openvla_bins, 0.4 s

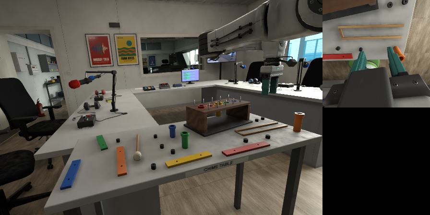R 521 -76 753, 6 97 25, 90 -16 41, 50. Base. Camera 340, -6 -97 -25

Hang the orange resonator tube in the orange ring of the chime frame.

196 150 103 128 128 128 136 128 128 128
